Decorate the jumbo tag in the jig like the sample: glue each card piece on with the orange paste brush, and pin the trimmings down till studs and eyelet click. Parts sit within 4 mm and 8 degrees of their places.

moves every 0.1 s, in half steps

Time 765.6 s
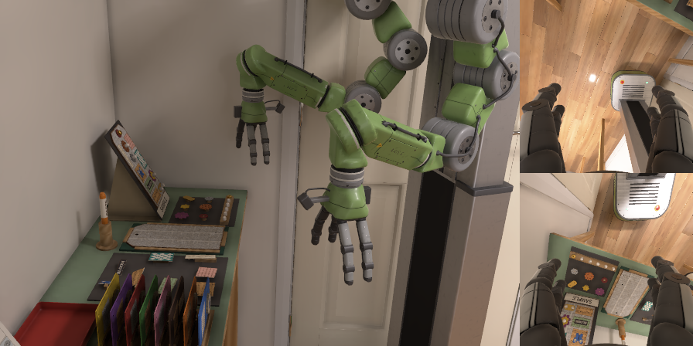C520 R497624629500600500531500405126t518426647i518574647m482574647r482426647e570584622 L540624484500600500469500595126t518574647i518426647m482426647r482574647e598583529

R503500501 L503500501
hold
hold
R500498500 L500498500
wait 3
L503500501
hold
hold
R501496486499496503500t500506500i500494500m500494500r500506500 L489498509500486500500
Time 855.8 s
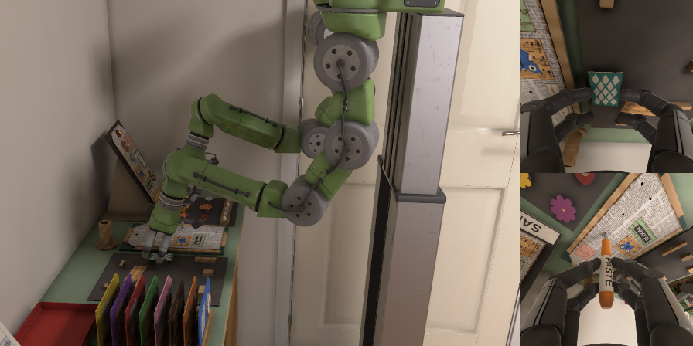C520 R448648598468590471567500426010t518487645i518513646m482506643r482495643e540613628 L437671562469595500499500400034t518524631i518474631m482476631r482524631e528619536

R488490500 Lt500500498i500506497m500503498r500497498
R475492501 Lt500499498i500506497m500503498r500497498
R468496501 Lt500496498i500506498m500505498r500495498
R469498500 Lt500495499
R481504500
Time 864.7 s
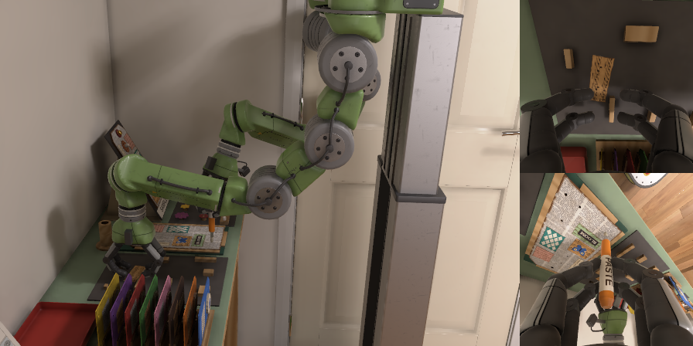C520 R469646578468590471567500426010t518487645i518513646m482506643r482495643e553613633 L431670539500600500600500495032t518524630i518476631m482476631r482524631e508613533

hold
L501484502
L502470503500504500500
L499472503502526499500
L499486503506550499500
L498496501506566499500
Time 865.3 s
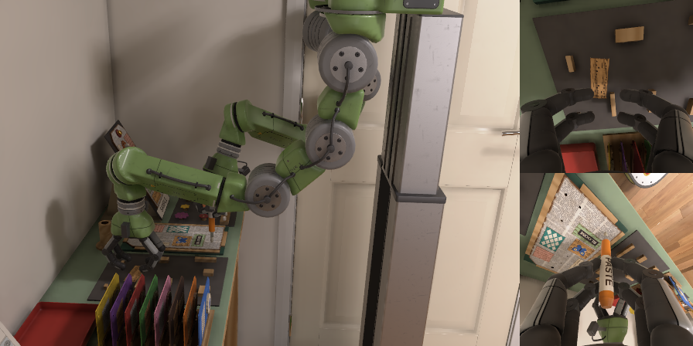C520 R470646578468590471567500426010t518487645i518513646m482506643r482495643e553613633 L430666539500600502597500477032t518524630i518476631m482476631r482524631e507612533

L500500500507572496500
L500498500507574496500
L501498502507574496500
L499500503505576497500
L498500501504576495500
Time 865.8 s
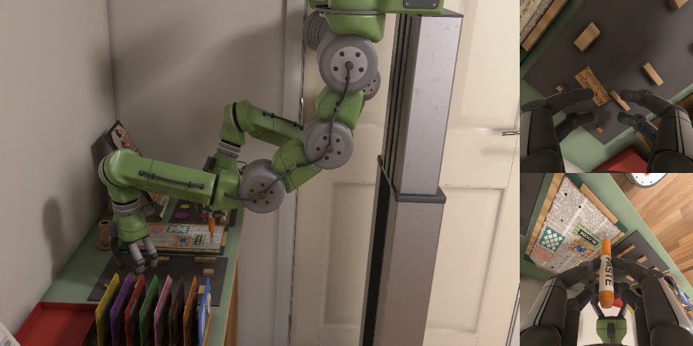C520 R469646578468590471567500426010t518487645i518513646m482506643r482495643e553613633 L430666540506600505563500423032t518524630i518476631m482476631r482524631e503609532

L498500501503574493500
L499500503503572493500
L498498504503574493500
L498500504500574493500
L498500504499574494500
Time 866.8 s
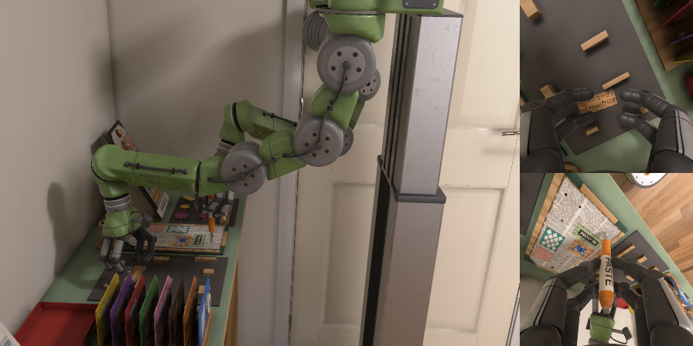C520 R469646578468590471567500426010t518487645i518513646m482506643r482495643e553613633 L429667540517598488440501420032t518524630i518476631m482476631r482524631e495601537

L502502503494574494500
L502502503492574495500
L502502503493574497500
L502500503495574499500
L501502502493574500500
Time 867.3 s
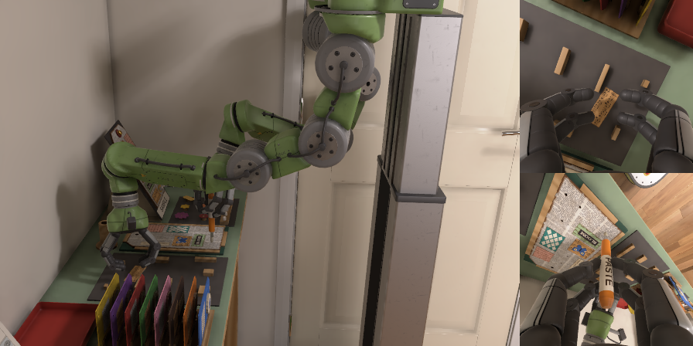C520 R469646578469590471567500426010t518487645i518513646m482506643r482495643e553613633 L428667541509597476405501467032t518524630i518476631m482476631r482524631e499601540

R502498499 L503504501493572500500
L501508502493558500500
L501512502496542500500
L499508503498522501500
L500504500500508500500
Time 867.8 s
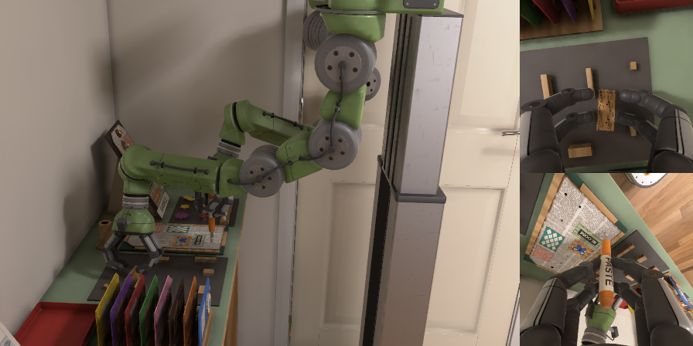C520 R469646578468590471567500426010t518487645i518513646m482506643r482495643e553613633 L428670541495595469402501519032t518524630i518476631m482476631r482524631e505604541

hold
hold
hold
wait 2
R504508500 L503504498
R504514500 L503512498501500502500
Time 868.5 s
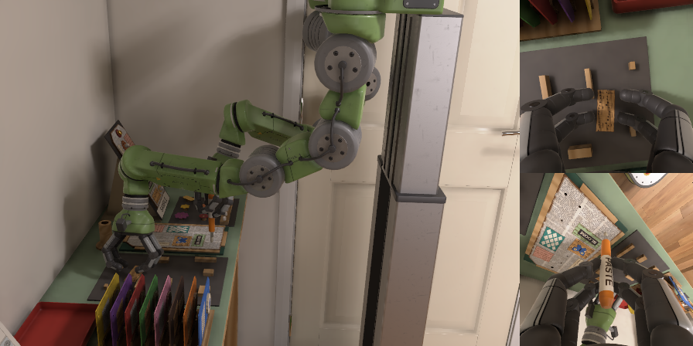C520 R470647578468590471567500426010t518487645i518513646m482506643r482495643e553613633 L428670541495595469402501519032t518524630i518476631m482476631r482524631e505604541

R504512500 L502518496
L502516499t500497500i500503500m500503500r500497500
Lt500495500i500505500m500505500r500495500
L504502502i500505500m500505500r500495500
R502496499 Lt500497500i500505500m500505500r500495500
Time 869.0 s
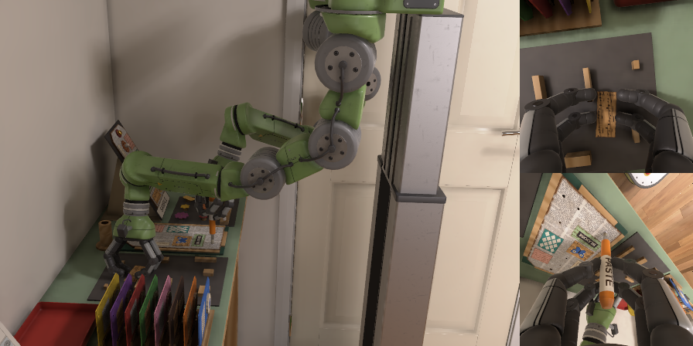C520 R470648578468590471567500426010t518487645i518513646m482506643r482495643e554614633 L428673541494595470402500519024t518520630i518480631m482480631r482520631e506605540

R501490502 Lt500498500i500504500m500501500r500499500
R501490513 Lt500498500
R501494530 Lt500502500i500501500m500502499r500498499
R503498540 Lt500500499i500503498m500505498r500495498
R504502542 Lt500499498i500504497m500507497r500493497
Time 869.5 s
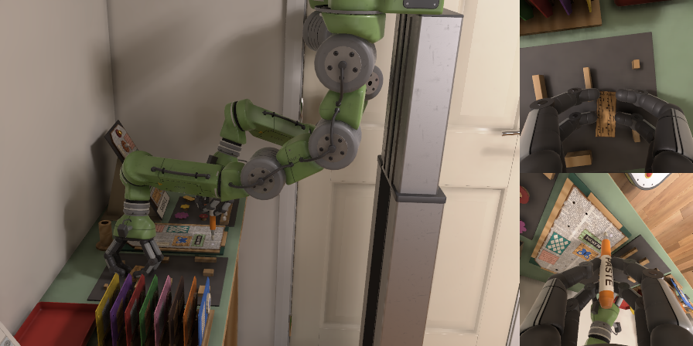C520 R470647583469590471567500426010t518487645i518513646m482506643r482495643e556613633 L428673541494595470402500519019t518519630i518484630m482480631r482520631e506605540

R502506527 Lt500498499i500504498
R502512511
R501508502 L500500500
hold
hold
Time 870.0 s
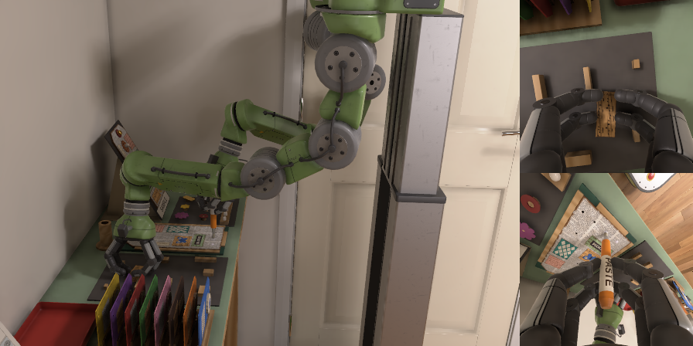C520 R470648587468590471567500426010t518487645i518513646m482506643r482495643e558613634 L428673541494595470402500519014t518517629i518488628m482480631r482520631e506605540

hold
R502494499
R501486502
R496480521
R495482538
R495488531
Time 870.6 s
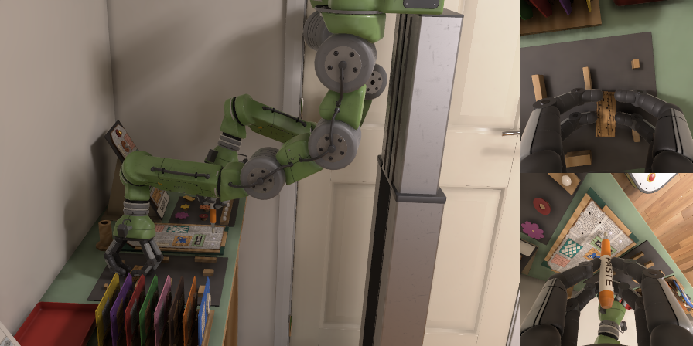C520 R469645591468590471567500426010t518487645i518513646m482506643r482495643e558612633 L428673541494595470402500519014t518517629i518488628m482480631r482520631e506605540

hold
hold
hold
hold
R494490517 L502490499
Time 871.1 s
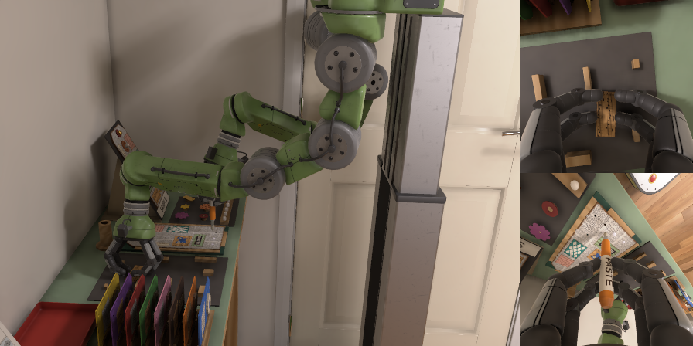C520 R469645592468590471567500426010t518487645i518513646m482506643r482495643e558612633 L428673541494595470402500519014t518517629i518488628m482480631r482520631e506605540

R484484535 L502480499
R472486559 L504476502
R462492574 L510478508
R457494584 L524486521500498500500
R455494585 L541490534500496500500
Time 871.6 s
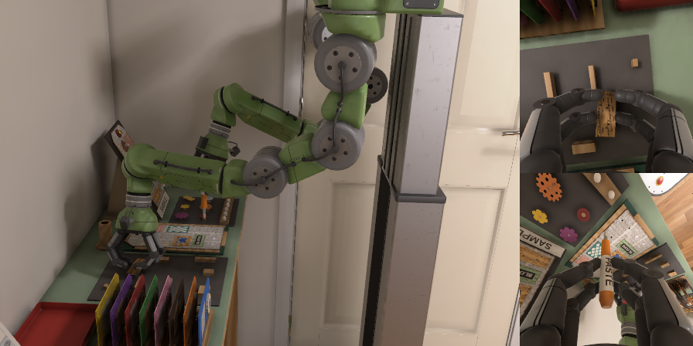C520 R461642608469590471568500426010t518487645i518513646m482506643r482495643e553612630 L430669543494595470402500519014t518517629i518488628m482480631r482520631e508605541

R461496575 L560494550500494500500
R468494563 L572494562500492500500
R476496549 L581498566500492500500
R484496535t500512495i499482492m500490495r500510495 L584498566499492498500
R492498519t500508497i499489496m500496499r500504499 L584500571499492498500
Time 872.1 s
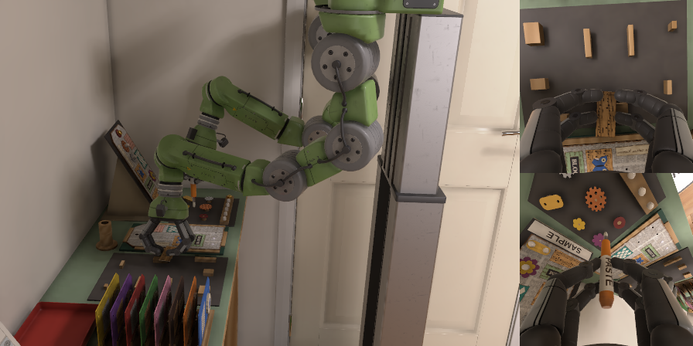C520 R453641623469590471568500426010t518487646i518513646m482506643r482495643e544611630 L448668558495595469401499513014t518517629i518488628m482480631r482520631e520607542

Rt500506498i499491497m500498500r500502500 L581498573499492498500
Ri499491497r500502499 L579500569501492497500
Ri499491497 L576500564502492499500
Ri499491496 L566500556502492499500
Ri499491497 L553502545
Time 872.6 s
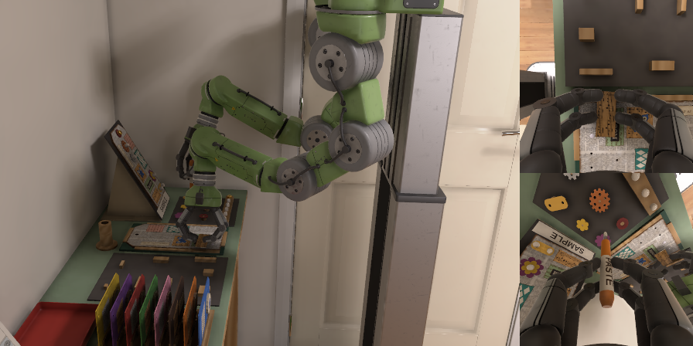C520 R452641624469590471567500426011t518486646i518514646m482507644r482494644e544611630 L467668575497595469400499506014t518517629i518488628m482480631r482520631e528608544

Ri499491497 L533508532501496497500
Ri499491497 L519518517
Ri499490497 L509514507502498499500
Ri499490496
Ri499490496
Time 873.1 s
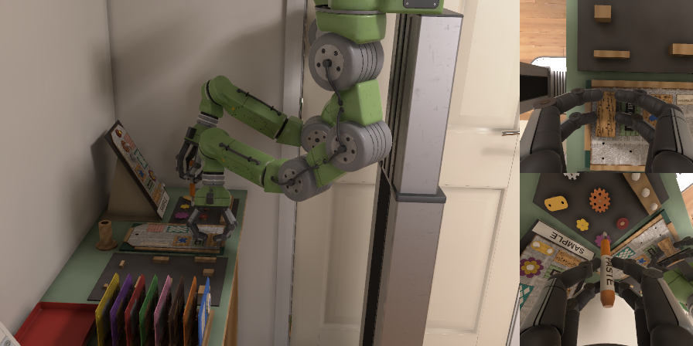C520 R452641624469590471567500426011t518486646i518514647m482507644r482494644e544611630 L472670579499595469400500504014t518517629i518488628m482480631r482520631e528609545

R502498499i499490496
Ri499490496
Ri499490496
Ri499490496
Ri499490496
Ri499490496
Ri499490496
Ri499490496
Ri499490496
Ri499490496
R502500496i499490496 L501500497
Ri499490496
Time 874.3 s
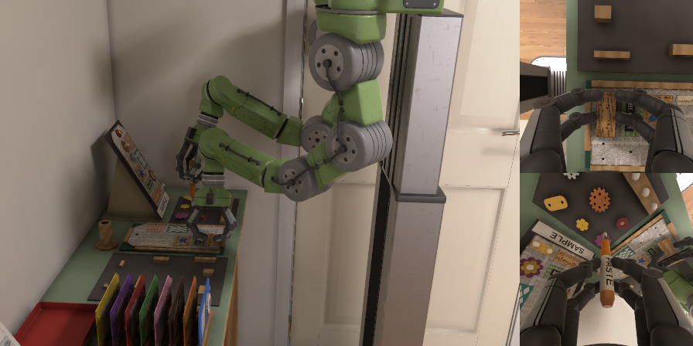C520 R452641623469590471567500426011t518486646i518514647m482507644r482494644e544611630 L472670579499595469400500504014t518517629i518488628m482480631r482520631e528609545

R501498497i499490496
Ri499490496
R502498499i499490496
Ri499490496 L503500501
Ri499490496 L505502501
Ri499490496 Lt500501500i500499500m500506497r500494497
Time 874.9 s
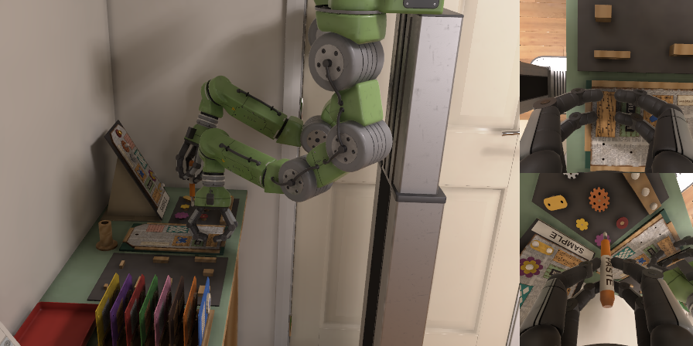C520 R452641623468590471567500426011t518486646i518514647m482507644r482494644e544611630 L472670579499595469400500504014t518517629i518488628m482480631r482520631e528609545

Ri499490496 L504502500t500504501i500493502m500501499r500499499
Ri499490496 Lt500508501i500488502m500495499r500505499
Ri499490496 Lt500508501i500487502m500493500r500507500
Ri499490496
Ri499490496
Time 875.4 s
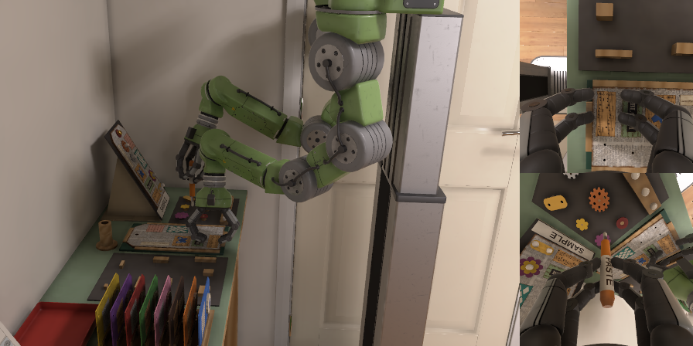C520 R452641623468590471567500426011t518486646i518514647m482507644r482494644e544611630 L473671580499595469400500504035t518526630i518475630m482475631r482525630e529609545

Ri499490496 Lm500499500r500501500
Ri499490496
Ri499490496
Ri499490496
Ri499490496
R496492493i499490496 L502490499
R483478482i499490496 L502476499
R460472464i499490496 L500466493
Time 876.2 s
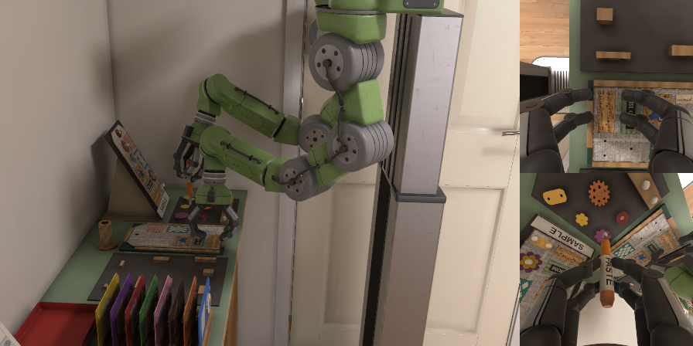C520 R450639621468590471567500426011t518486646i518514647m482507644r482494644e542611630 L473668579499595469400500504037t518527630i518474631m482474631r482526631e529609545

R436476443i499490496 L497464483
R420482429i499490496 L489466462
R414484423t500508497i499488495m500495498r500505498 L479466438
R414482423t500510496i499485494m500493497r500508497 L471464417
R417480424t500511495i499483492m500491495r500510495 L466462404
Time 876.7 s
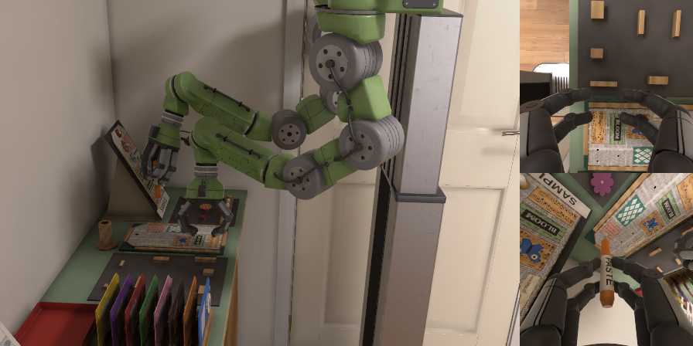C520 R428635603469591471568500426011t518487646i518513647m482506644r482494644e522607628 L467659565499595470400500504037t518527630i518474631m482474631r482526631e531605540

R421480426t500513494i499481491m500489494r500512494 L466462399
R420480429t500514494i499479490m500487493r500513493 L467462401
R421484431i499478490m500486493r500514493 L471464408
R422486432i499478490 L475468419
R431490439i499478490 L479474433
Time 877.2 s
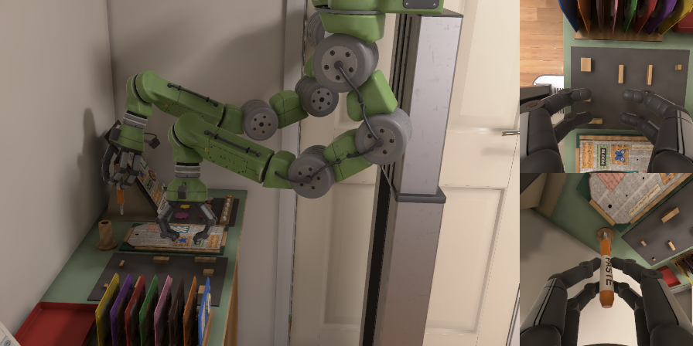C520 R408631585469591471568499426010t518487646i518513646m482506643r482495643e501598620 L459650542499595470400500504037t518527630i518474631m482474631r482526631e532602535

R444496449t500515493i499479490 L484480449
R462502464i499479490 L490486468
R479508477i499479490
R491514489i499479490
R497520499t500512495i499482492m500490495r500511495
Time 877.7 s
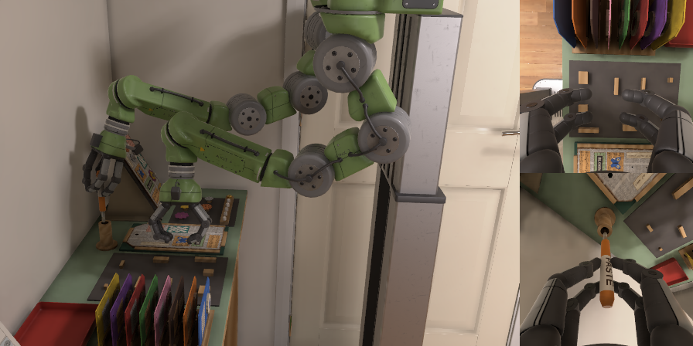C520 R400633578469591471568500426010t518487646i518513646m482506643r482495643e493593615 L457648537499595469400500504037t518527630i518474631m482474631r482526631e531600534

R499526503t500507497i499489495m500496498r500504498
R499530503t500506497i499491496m500498499r500502499 L500498500
R501524502t500506498i499491496
R503510501i499490496
Ri499490497
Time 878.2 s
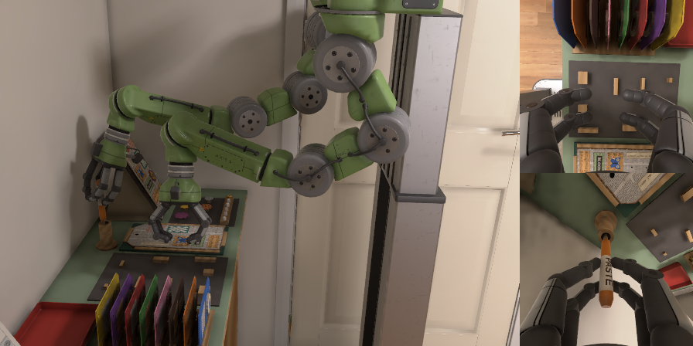C520 R400639578469591471567500426011t518486646i518513646m482507644r482494644e493595615 L457648537499595469400500504037t518527630i518474631m482474631r482526631e531600534

Ri499491497
Ri499490496
Ri499490496
Ri499490496
Ri499490496
Ri499490496
Ri499490496
Ri499490496
R502498503i499490496 L504498502
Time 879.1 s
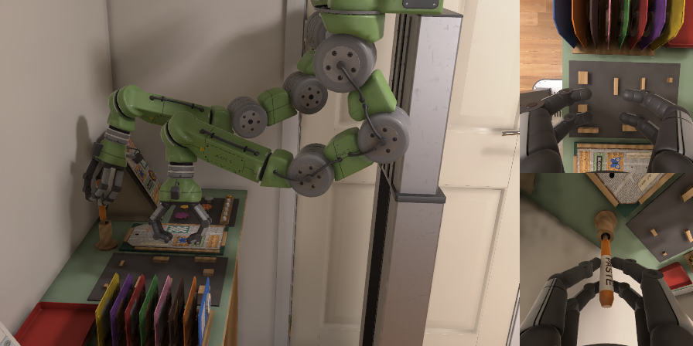C520 R400639578468590471567500426011t518486646i518513646m482507644r482494644e493595615 L457648537499595469400500504037t518527630i518474631m482474631r482526631e531600534

Ri499490496
Ri499490496
Ri499490496
Ri499490496
Ri499490496
R507502503i499490496
R509504504i499490496
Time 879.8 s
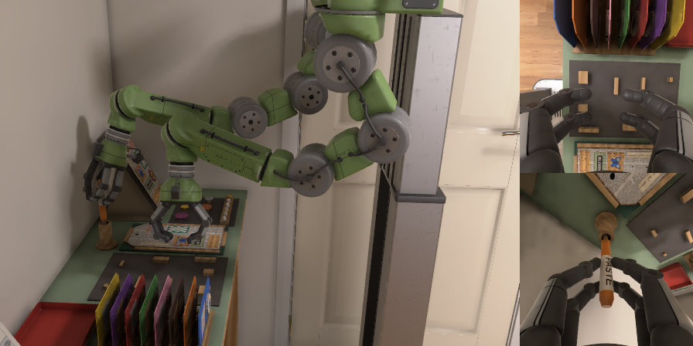C520 R400639578468590471567500426011t518486646i518513646m482507644r482494644e494595615 L457648537499595469400500504037t518527630i518474631m482474631r482526631e531600534

Ri499490496
Ri499490496
R501502502i499491496
R501506502i499491496
R503508501i499491496
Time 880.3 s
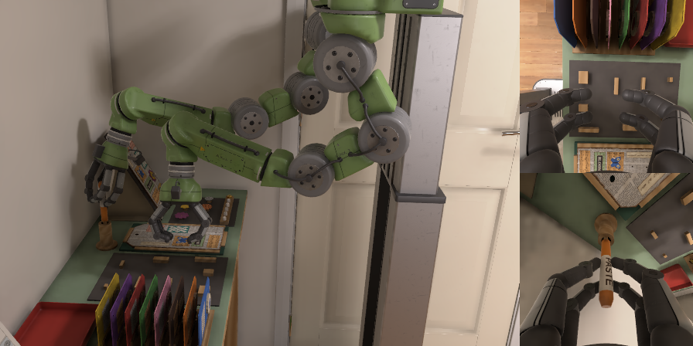C520 R400640579468590471567500426011t518486646i518513646m482507644r482494644e494596616 L457648537499595469400500504037t518527630i518474631m482474631r482526631e531600534

R503508501i499491497
R503510501i499491497
R503510501i499491497
Ri499490496
Ri499490496
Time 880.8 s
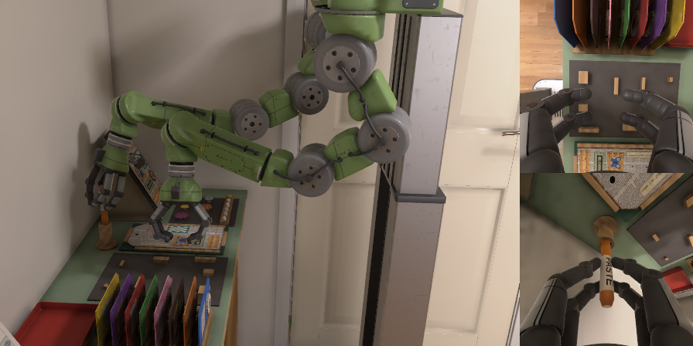C520 R401643579469591471567500426011t518487646i518514646m482507644r482494644e495597616 L457648537499595469400500504037t518527630i518474631m482474631r482526631e531600534

R502498499i499490496
Ri499490496
R503500501i499490496
R503510501i499490496
R503522501i499490496
R503524501i499490496
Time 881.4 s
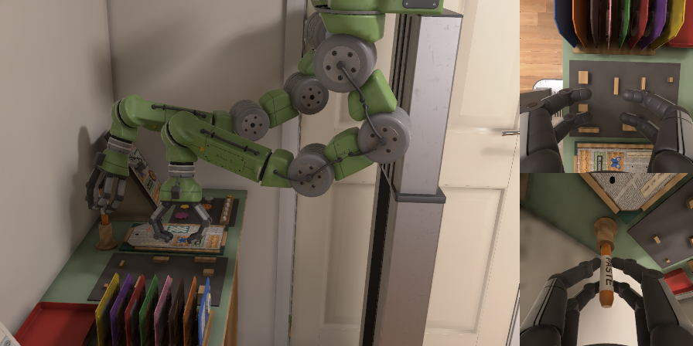C520 R401646579469591471567500426011t518487646i518514646m482507644r482494644e495597616 L457648537499595469400500504037t518527630i518474631m482474631r482526631e531600534

R503520501t500505498i499493497m500498499r500502499
R501510502t500502500i500497500m500499500r500501500
R501504502t500499500i500501500m500501500r500499500
Ri500501500m500501500r500499500
R503502501t500498500i500502500m500502500r500498500
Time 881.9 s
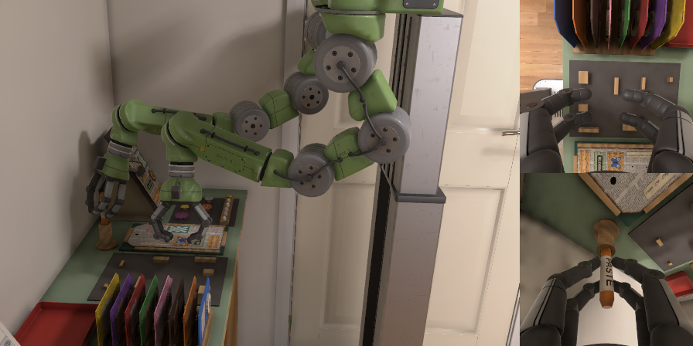C520 R401648579468590471567500426014t518485646i518515647m482508644r482493644e495598616 L457648537499595469400500504037t518527630i518474631m482474631r482526631e531600534

Rt500497500i500502500m500503500r500497500
R504500502t500494500i500505500m500508501r500492501
R513496511t500489500i500511500m500515502r500485502
R523494519t500498500i500502500m500507502r500493502
R529492525t500496500i500505500m500509501r500491501
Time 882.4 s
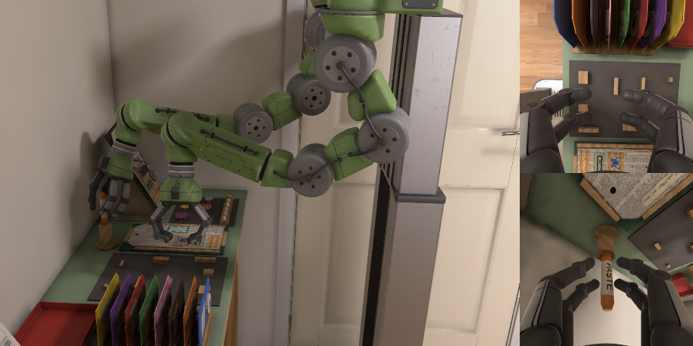C520 R403648581468590471567500426029t518477647i518522647m482520646r482481646e497600617 L457648537499595469400500504037t518527630i518474631m482474631r482526631e531600534

R533490527t500493500i500508500m500511501r500489501
R537486531t500486500i500514500m500516501r500484501
R540484536t500483500i500517499m500518500r500482500
R537488534t500482500i500518500m500519500r500481500
R527492526t500482500i500519500m500519500r500481500
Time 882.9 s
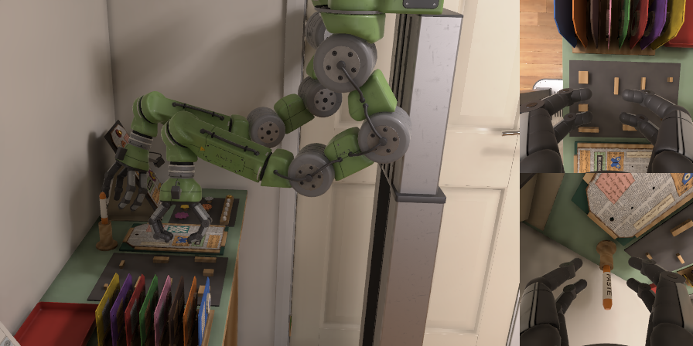C520 R412645589468590471567500426072t518455647i518543647m482543647r482458647e506604621 L457648537499595469400500504037t518527630i518474631m482474631r482526631e531600534

R515496514t500483500i500519500m500519500r500481500
Rt500483500i500518500m500518500r500481500
Rt500483500i500518500m500518500r500481500
Rt500483499i500516499m500517499r500483499
hold
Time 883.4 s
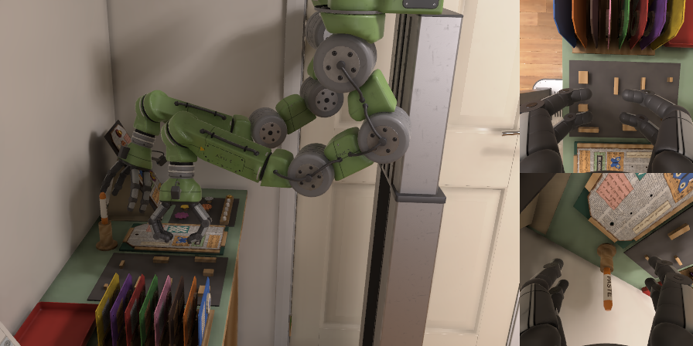C520 R413645590468590471567500426126t518427646i518571647m482572647r482428647e507604622 L457648537499595469400500504037t518527630i518474631m482474631r482526631e531600534

Rm500505500
Rt500499500r500499500
Rt500501500
hold
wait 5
R526498508502500499500t500506500i500495500m500495499r500505500
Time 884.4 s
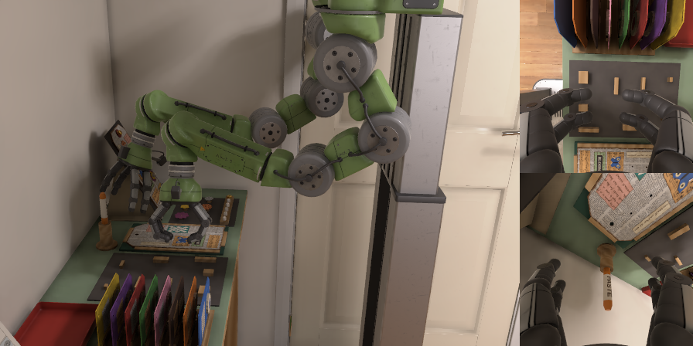C520 R413645590468590471567500426126t518426646i518573646m482574647r482426646e507604622 L457648537499595469400500504037t518527630i518474631m482474631r482526631e531600534

R552500518t500511500i500489500m500490499r500511500
R575500525501502497500t500513500i500487500m500489499r500512500
R592500529502502496500t500510500i500488500m500488500r500511500
R601500533504500495500t500507500i500488500m500487500r500512500
R605502535504500495500t500505500i500488500m500487500r500512500
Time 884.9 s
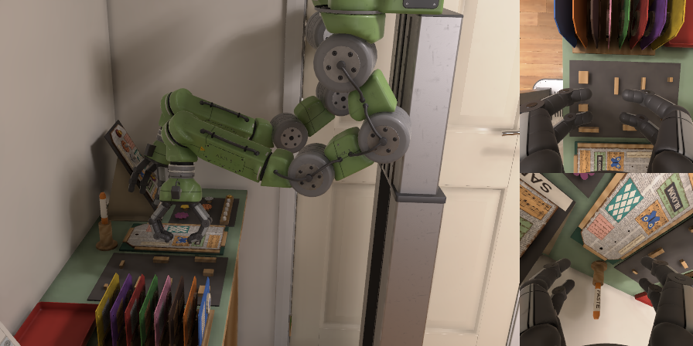C520 R432645597470592474567501425099t518442646i518556647m482557646r482443647e524609625 L458648537499595469400500504037t518527630i518474631m482474631r482526631e531600534

R601502537t500504500i500488500m500488500r500512500
R596500543503502493500t500506500i500488495m500487495r500512497
R584500555505502492500t500508500i500488490m500487491r500512492
R569504568507502491500t500509500i500487485m500487485r500513486
R551518565507502491500t500509497i500489489m500489489r500511487
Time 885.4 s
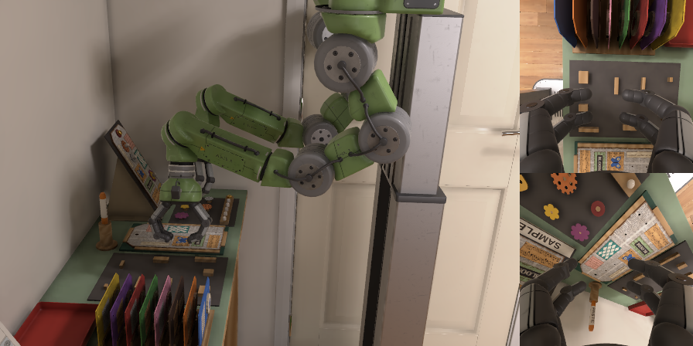C520 R455645609473594477565500424067t518452646i518535637m482535637r482463639e545610629 L457648537499595469400500504037t518527630i518474631m482474631r482526631e531600534

R536532553505502492500t500509493i500489494m500490493r500510492
R520550530t500510490i500490498m500490498r500510497
R508560514t500512487i500494499m500494499r500506499
R503566505502500499500t500511491i500495500m500495500r500506500
R501562502t500508495r500504500
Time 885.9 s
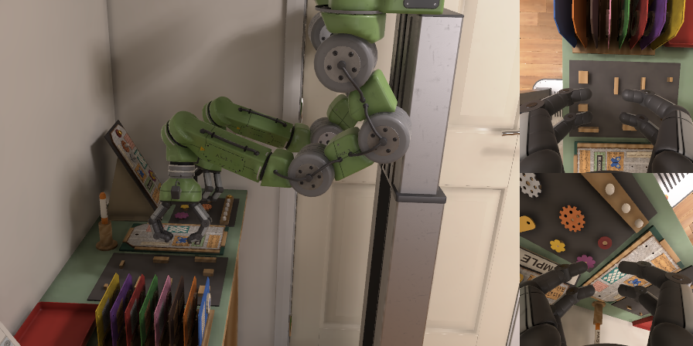C520 R459658617477595479565499424037t518470632i518523631m482523631r482476631e550613629 L457648537499595469400500504037t518527630i518474631m482474631r482526631e531600534

R502554499t500506499i500498500
R503540498t500505500
R503522498t500504500
R502508499t500505498i500496498m500496498r500504498
Rt500502500i500500499m500499500r500500499
